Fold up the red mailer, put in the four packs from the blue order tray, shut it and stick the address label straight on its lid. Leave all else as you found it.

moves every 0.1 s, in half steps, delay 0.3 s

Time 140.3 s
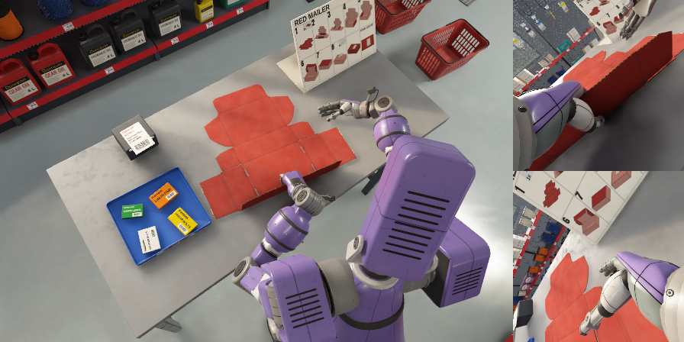C564 R583791454408526471492560579096t515488623i521606624m504606625r488607621e632755373 L551806382497600509530509405008t517453621i521419629m506442624r488428621e515790301

Lr499513497
Lr501512496
Lr502512495
Lr502511494
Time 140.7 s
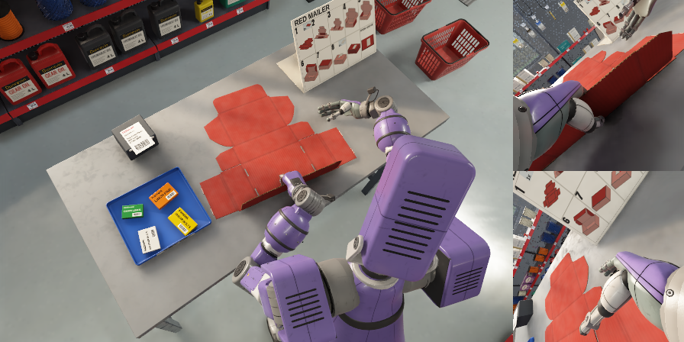C564 R583791454408526471492560579096t515487623i521606624m504606625r488607621e632755373 L551806382497600509530509405008t517453621i522419628m506442624r487430622e515790301

Lt499487494i500501499r501511494
Lt499486494r501511494
hold
Lr502510494
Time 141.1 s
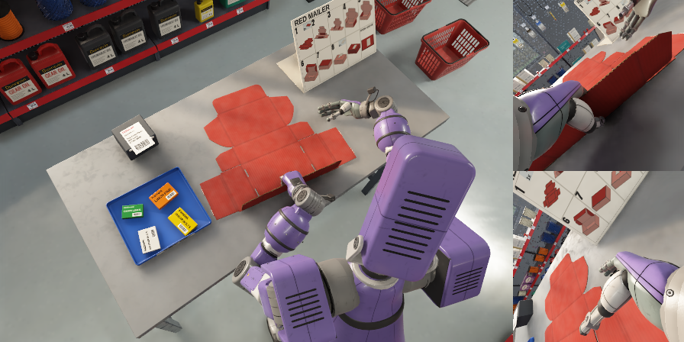C564 R583791454408526471492560579096t515487623i521606624m504606625r488607621e632755373 L551806382497600509530510405007t517453622i521420629m506443624r488445617e515790301

Lr501507495
Li500501500
Lr501506496
hold
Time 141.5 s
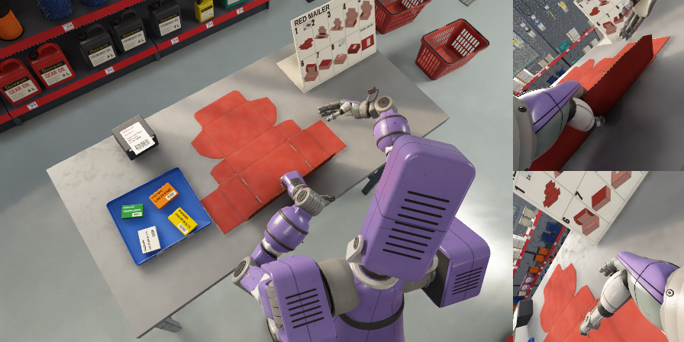C564 R583791454408526471492560579096t515487623i521606624m504606625r488607621e632755373 L551807382497600509530509405006t518454622i521421628m506444623r488451614e515790301

hold
hold
Li500501500
hold
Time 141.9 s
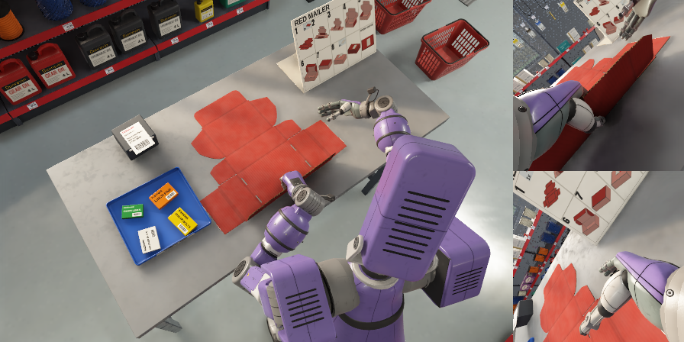C564 R583791454408526471492560579096t515487623i521606624m504606625r488607621e632755373 L551807382497600509529509405006t518454622i521421628m506444623r488452613e515790301

Li500502499
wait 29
Lt498489495m499510494r501505497
Lt499496498m500504498r500502499
Lt500501500m500499500r499500500
Lt500501500i500498500r500499500
Lt499502500i500497500m500498500r500498500
Lt499502500i500497500m500498500r500497500
Lt499507500i500496499m500495500r500494502
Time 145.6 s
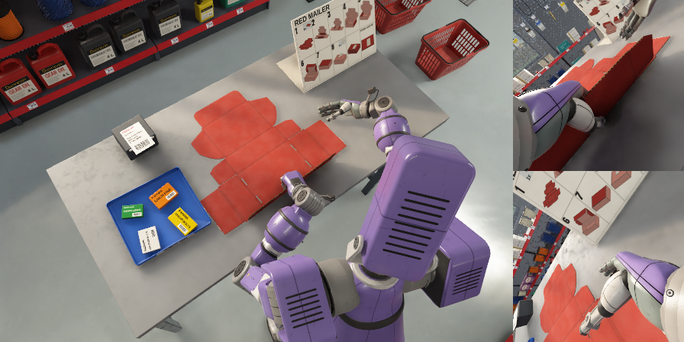C564 R583791454408526471492560579096t515488623i521606624m504606625r488607621e632755373 L551806382497600509530509405007t519455622i521424627m506443624r488451614e515790301

Lt498519501i500494499m500488501r499484505
Lt498524502i500490499m499485502r499478506
Lt498522501m498484501r499482505
Li500497500m498489501r500486503
Li500502500
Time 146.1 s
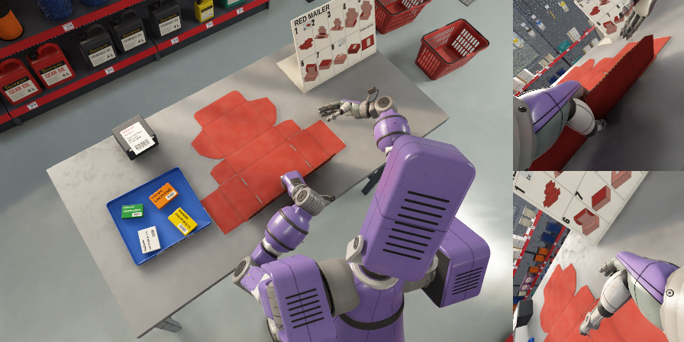C564 R583791454408526471492560579096t515488623i521606624m504606625r488607621e632755373 L551806382497600509530509405022t517464623i521418626m506437624r488442616e515790301

Li499504500
Li500504500m500499500r500498500
Li500504500
L500494500t500501501i500504500
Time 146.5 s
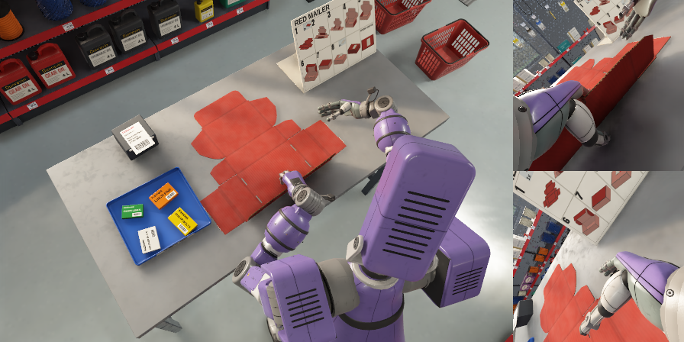C564 R583791454408526471492560579096t515487623i521606624m504606625r488607621e632755373 L551806382497600509530509405054t515485624i521412626m504421625r488421621e515790301

L500488500i500504500
L502486500
L502486500
hold
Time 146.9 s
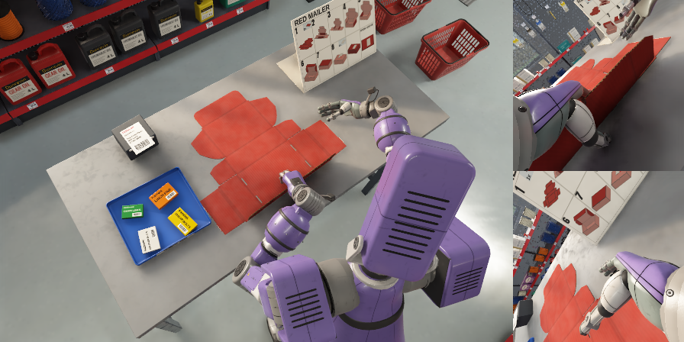C564 R583791454408526471492560579096t515488623i521606624m504606625r488607621e632755373 L551806382497600509530509405053t515487624i521418626m504420626r488419621e515790301

hold
hold
hold
hold
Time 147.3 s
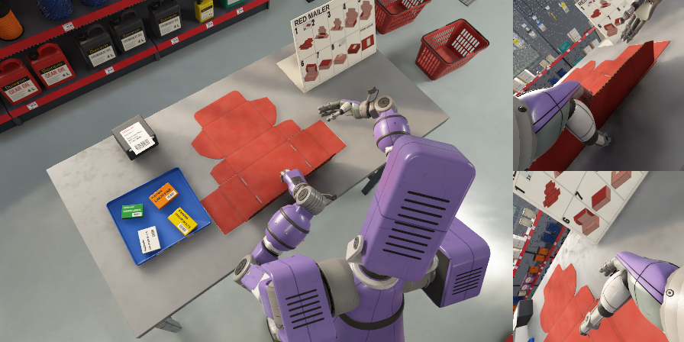C564 R583791454408526471492560579096t515487623i521606624m504606625r488607621e632755373 L552804382497600509530509405052t515487625i521420626m504420625r488419621e515790303

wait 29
L498500502
B499499501
L497498505 B498497503
L497498505500502500500 B497496504
L499500506 B497496505
L497500507500502500500 B496495505
R498500500 L493500507 B496494506
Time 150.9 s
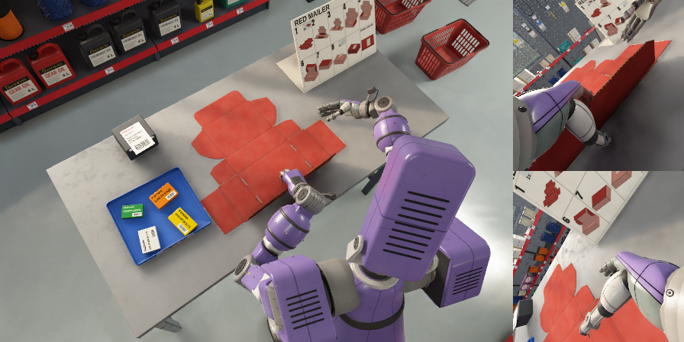C564 R583791454408526471492560579096t515488623i521606624m504606625r488607621e632755373 L551804382497600509530509405052t515487625i521420626m504420625r488419621e516790302

L494500509500504500500 B495493507
L496500511 B494492508
L494500511500504500500 B494492508
L494500511502504500500e487494505 B493491509
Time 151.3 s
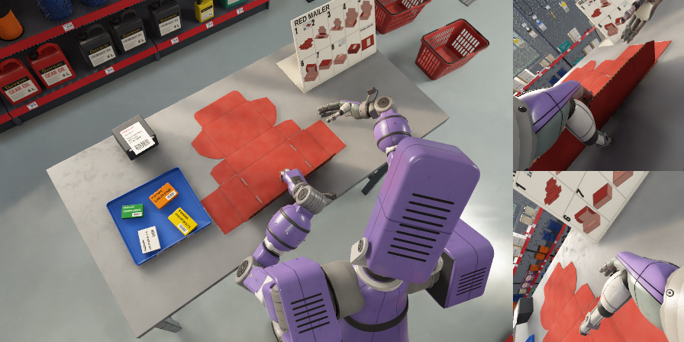C564 R583791453408526469491560579096t515487623i521606624m504606625r488607621e633755373 L551803382497600509530509405052t515487625i521420626m504420625r488419621e517790301

L492500512502504500500 B493490510
L493500514500504500500 B492490511
L491500516500504500500 B492489512
L491500516500506500500 B492489512
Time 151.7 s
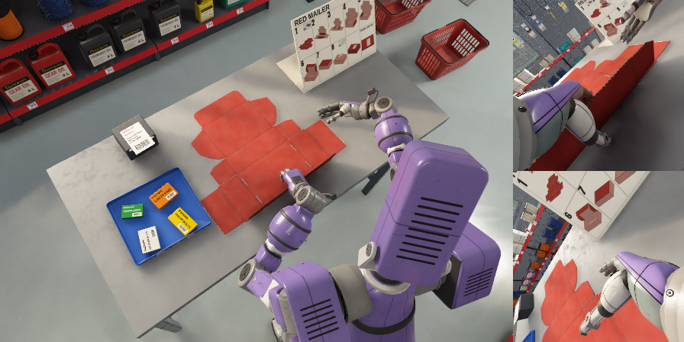C564 R583791451409526467489560579096t515487623i521606624m504606625r488607621e634755373 L552804382497600509530509405052t515487625i521420626m504420625r488419621e519789299

L489500516500506500500 B491488512
L489500516500506500500 B490487513
L489500516 B490486514
L493500516500504500500 B491487514
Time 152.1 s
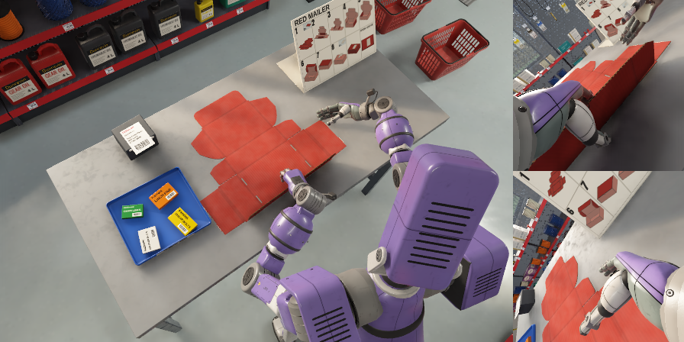C564 R582791449410526464486560578096t515487623i521606624m504606625r488607621e637755373 L552803382497600509530510405052t515487625i521420626m504420625r488419621e522787296

L490500520500506500500 B490487514
L486500521500506500500 B490486514
L489498516502506500500 B490486514
L491500518500506500500 B490486514
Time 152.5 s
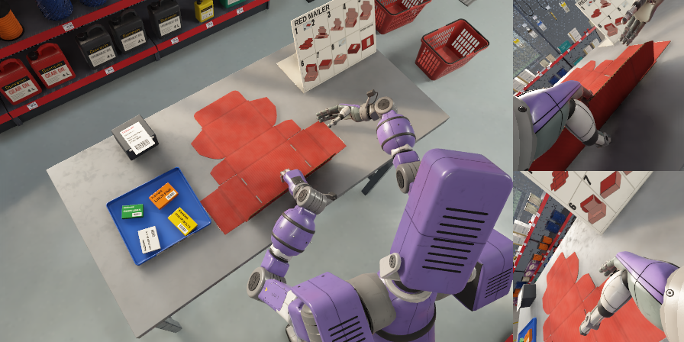C564 R582791447412526461483560578096t515487623i521606624m504606625r488607621e639755373 L552803382497600509530509405052t515487625i521420626m504420625r488419621e526786293

L490500520500506500500 B489486515
L490498520500506500500 B489486515
L489500516500506500500 B489486515
L489500518500506500500 B490486514
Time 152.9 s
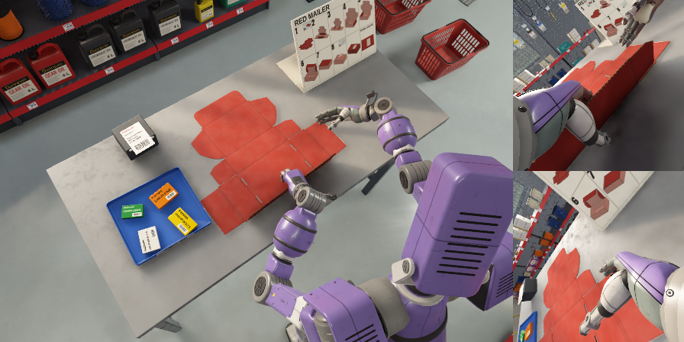C564 R582791444413526457480560577096t515487623i521606624m504606625r488607621e642755372 L552804382497600509530509405052t515487625i521420626m504420625r488419621e531785290

L487500519502506500500 B490486514
L487500519502506500500 B490486514
L491500516500506500500 B490487514
L491500518 B491487513
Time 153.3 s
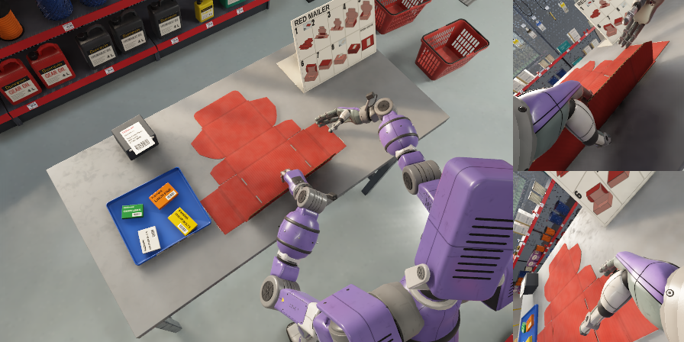C564 R582791441415526453476560576096t515487623i521606624m504606625r488607621e645755372 L552803382497600509530509405052t515487625i521420626m504420625r488419621e536783288

L491500518500504500500 B491487513
L489500516500506500500 B491488513
L491500514 B491489512
L490500512500504500500 B492489511
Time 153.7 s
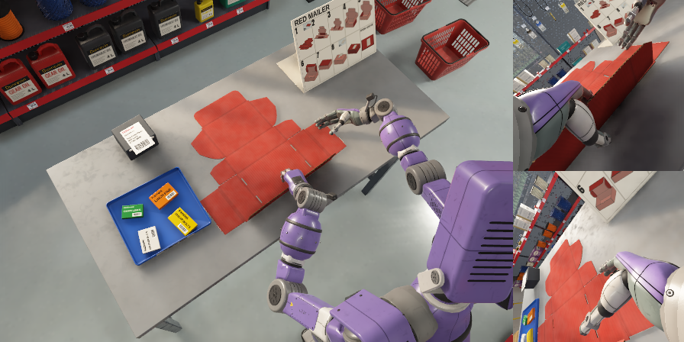C564 R582791439417526450473560575096t515487623i521606624m504606625r488607621e648755372 L552803382497600509530509405052t515487625i521420626m504420625r488419621e541781286

L493500514500504500500 B493489511
L493500516500504500500 B493490510
L493500514500504500500 B493491509
L492500510 B494492508
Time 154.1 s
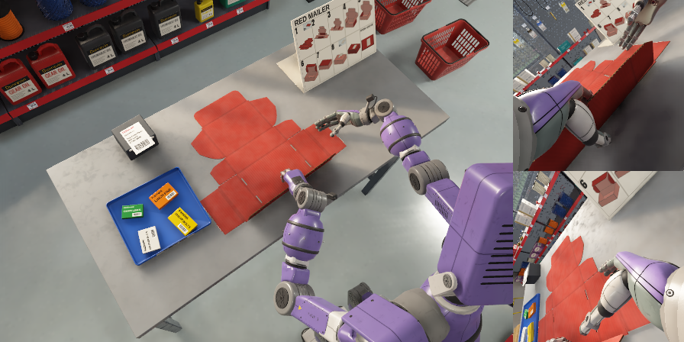C564 R582791436419526447471560574096t515487623i521606624m504606625r488607621e650755373 L552803382497600509530509405052t515487625i521420626m504420625r488419621e546780284

L493500507502504500500 B494493508
L496500509 B495494507
L495500507500502500500 B496494506
L495498507 B497495505
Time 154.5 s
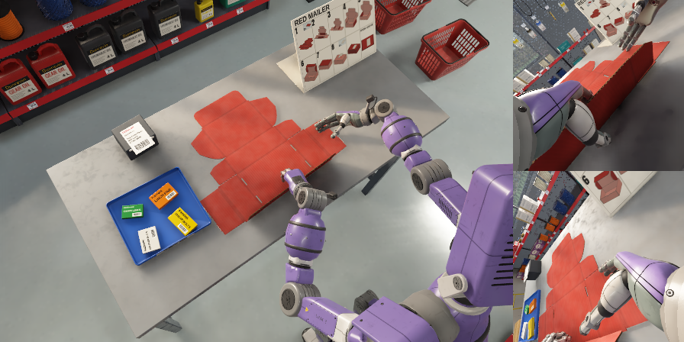C564 R582791435421526445468560573096t515487623i521606624m504606625r488607621e652755373 L552803382497600509530509405052t515487625i521420626m504420625r488419621e550778283

L497500507500502500500 B497496504
L497500505 B497497503
B498498502
L498500500
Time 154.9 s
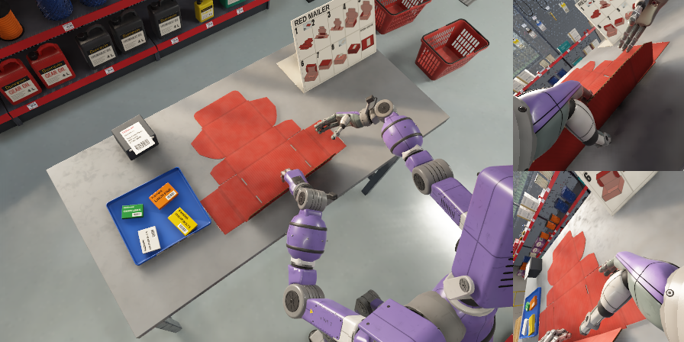C564 R582791434422526443467560573096t515487623i521606624m504606625r488607621e654755373 L552803382497600509530509405052t515487625i521420626m504420625r488419621e552777283

hold
hold
L500500500
hold
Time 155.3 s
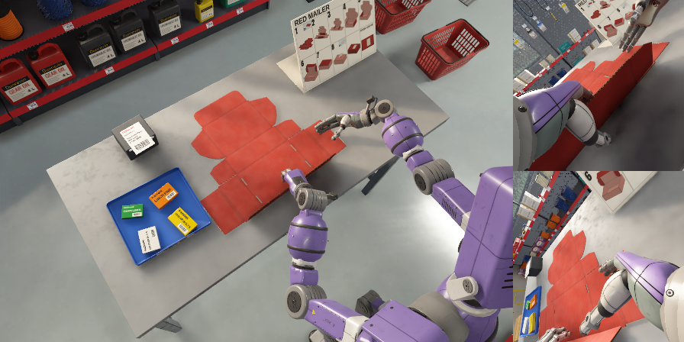C564 R583791433422526443467560572096t515487623i521606624m504606625r488607621e654755373 L553803382497600509530510405052t515487625i521420626m504420625r488419621e553777282

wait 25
L500500500500496500500
L502500502500490500500
L506500501500484500500
L508500500500480500500e507502507
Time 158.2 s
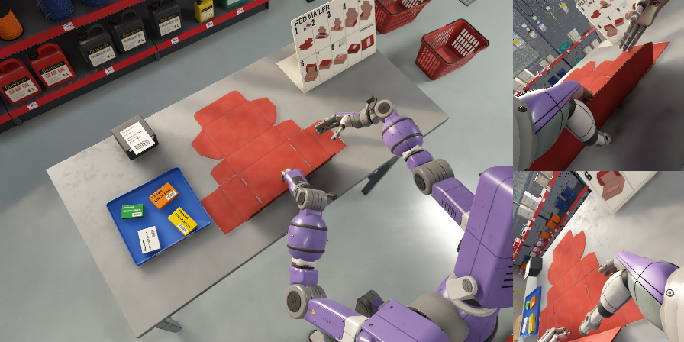C564 R582791433422526443467560572096t515487623i521606624m504606625r488607621e654755373 L552803382497600509530510405052t515487625i521420626m504420625r488419621e553777282

L510500498500478500500e499496506
L510500498500478502500
L513502495500478502500
L517502493500478500500
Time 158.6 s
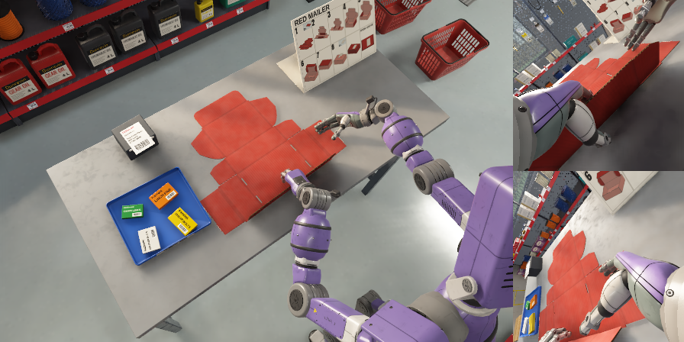C564 R582791433422526443467560572096t515487623i521606624m504606625r488607621e654755373 L554804382497600509540510409052t515487625i521420626m504420625r488419621e555778284

L518500490500482500500
L520500488500488500500
L523500483
L524500479
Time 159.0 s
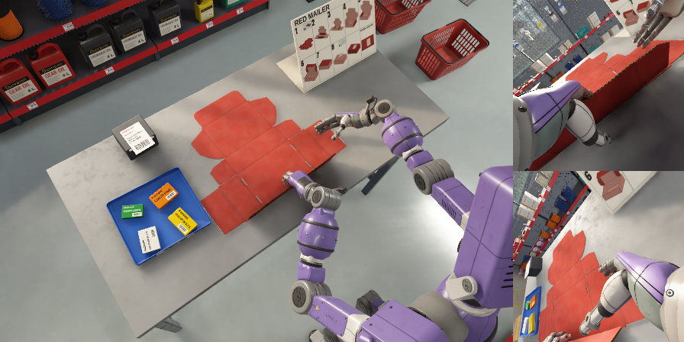C564 R583791433422526443467560572096t515487623i521606624m504606625r488607621e654755373 L556804381495599509554510417052t515487625i521420626m504420625r488419621e558779285

L522500477
L520500478
L520502476e497506484
L518502476
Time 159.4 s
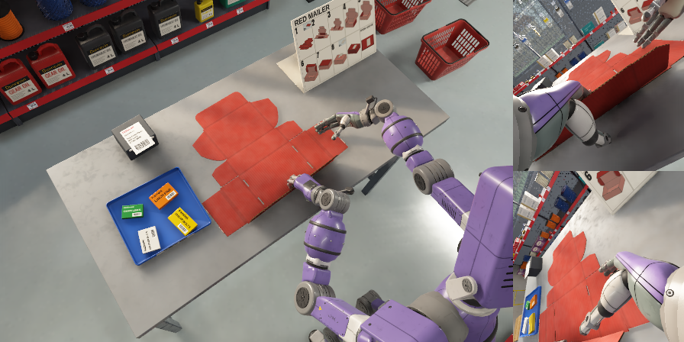C564 R582791433422526443467560572096t515487623i521606624m504606625r488607621e654755373 L561803378494599508559510420053t515487625i521419626m504420625r488419621e561781284

L517502474
L519500474
L519500474
L520500476
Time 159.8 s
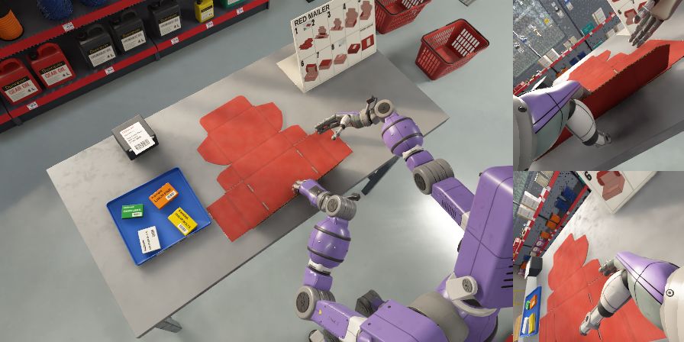C564 R582791433422526443467560572096t515487623i521606624m504606625r488607621e654755373 L565804373494599509559510420053t515487625i521419626m504419625r488419621e561783280

L520498476
L521498473i499502500
L519500474i500501500
L519500474
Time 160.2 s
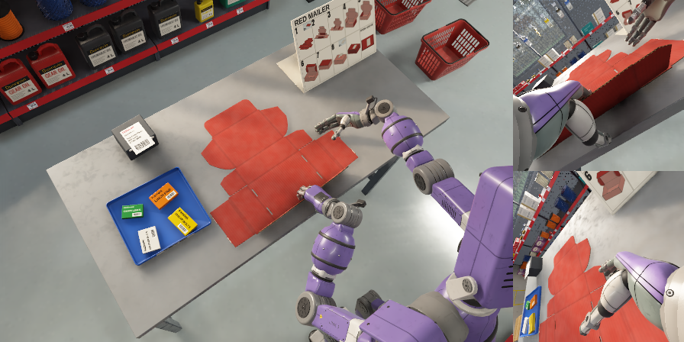C564 R582791433422526443467560572096t515487623i521606624m504606625r488607621e654755373 L569804368494599508559510420053t515487625i521419626m504419625r488419621e562785277

L519502474
L520500476
L519500474
L517502474i500501499
